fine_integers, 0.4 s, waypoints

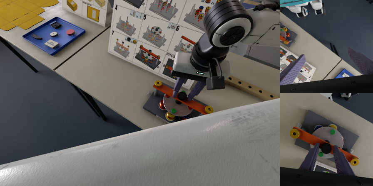R 311 -214 116, 0 0 -100, 47 88 0, 43. L 397 189 484, 0 0 -100, 0 100 0, 128. Base. Head -14 60. Camera 135 -16 508, 49 -12 -87, -24 -97 0
31138,-21445,11601,7681,30445,1,4250,39745,18933,48412,-27,31411,-20,12800,0,0,0,-2374,10472

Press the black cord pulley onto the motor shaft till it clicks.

31677,-23939,14070,7689,30450,-3,4250,39749,18936,48370,-30,31414,-19,12800,6,-3,-4,-2368,10468
